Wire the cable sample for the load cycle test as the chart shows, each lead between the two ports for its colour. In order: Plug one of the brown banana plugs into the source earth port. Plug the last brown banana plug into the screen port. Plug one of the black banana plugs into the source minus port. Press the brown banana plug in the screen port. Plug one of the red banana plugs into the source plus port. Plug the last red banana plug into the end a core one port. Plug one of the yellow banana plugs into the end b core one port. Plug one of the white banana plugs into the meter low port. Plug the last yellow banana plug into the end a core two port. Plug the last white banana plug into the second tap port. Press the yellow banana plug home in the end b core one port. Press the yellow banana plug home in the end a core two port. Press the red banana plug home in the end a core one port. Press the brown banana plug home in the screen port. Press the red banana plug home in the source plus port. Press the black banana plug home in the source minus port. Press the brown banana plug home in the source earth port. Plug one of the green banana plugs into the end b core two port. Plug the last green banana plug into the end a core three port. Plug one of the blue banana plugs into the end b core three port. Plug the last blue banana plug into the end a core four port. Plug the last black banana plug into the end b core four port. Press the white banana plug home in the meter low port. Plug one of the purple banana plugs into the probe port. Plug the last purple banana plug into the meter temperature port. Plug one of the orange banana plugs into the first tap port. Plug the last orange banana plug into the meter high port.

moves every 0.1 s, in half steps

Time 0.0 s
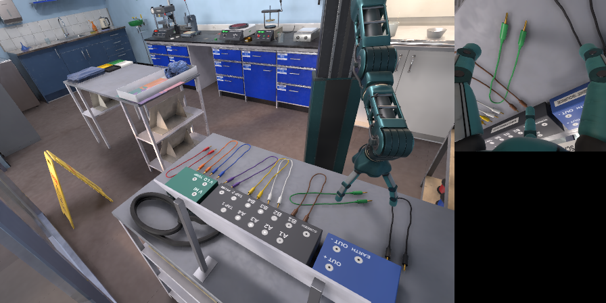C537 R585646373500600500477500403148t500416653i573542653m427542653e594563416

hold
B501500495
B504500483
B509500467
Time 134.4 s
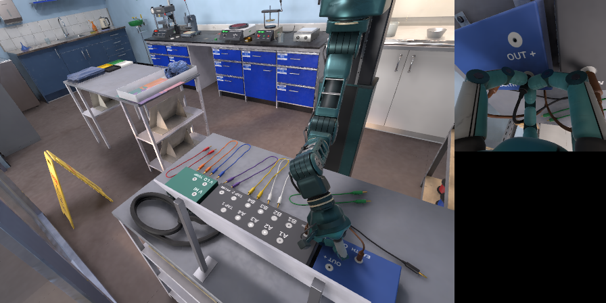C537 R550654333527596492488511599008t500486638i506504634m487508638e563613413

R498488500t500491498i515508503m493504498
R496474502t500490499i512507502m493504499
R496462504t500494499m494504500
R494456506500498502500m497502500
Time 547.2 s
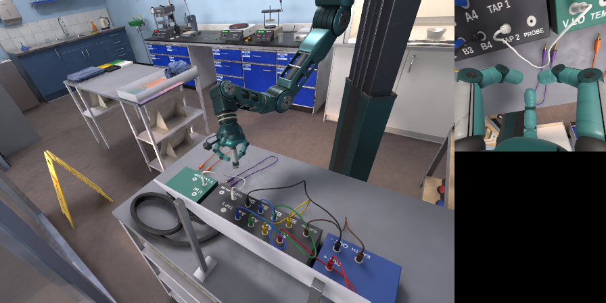C537 R486631405500600500485500599024t500480636i518510636m482510637e534600455

R504500494 B500500499
R504500494 B500500497
B500500495
R504500496500498500500 B500500494
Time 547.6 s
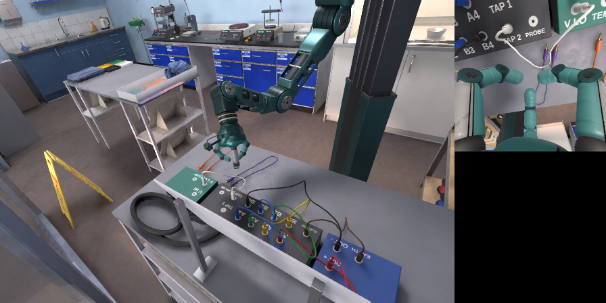C537 R486631404500600501485499599024t500480636i518510636m482510637e534600455

R504500494 B500500492
R507500490500498500500 B500500491
R509498489498496500500 B500500489
R511498485 B500500489
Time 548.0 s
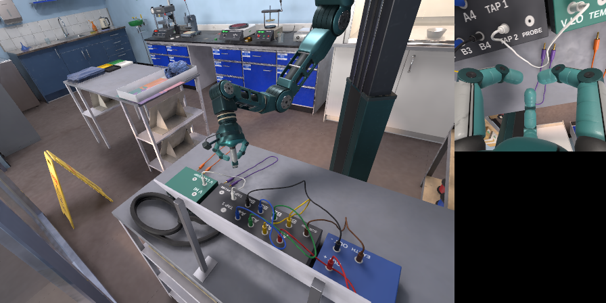C537 R485631405500600500486499599024t500480636i518510636m482510637e533600456

R511500483500496500500 B500500487
R514500481500496500500 B500500486
R514500481500496500500 B500500485
R516500479500494500500 B500500485
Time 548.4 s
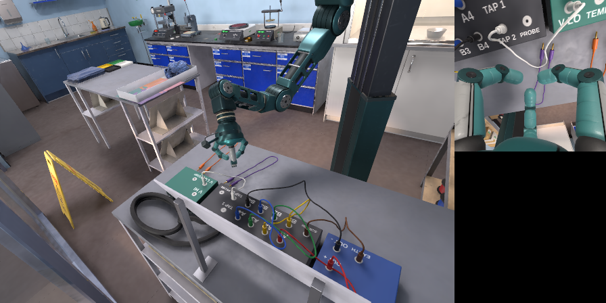C537 R485631407500600500487500599024t500480636i518510636m482510637e533600457

R518500477500494500500 B500500484
R518500475500494500500 B500500483
R518500473500494500500 B500500483
R518498473500494500500 B500500482
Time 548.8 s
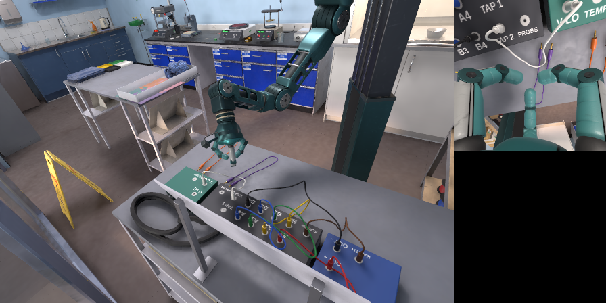C537 R484631407500600500487500599024t500480636i518510636m482510637e533599458

R520498471500494500500 B500500482
R520500471500494500500 B500500482
R520500471500492500500 B500500483
R520500471500492500500 B500500482
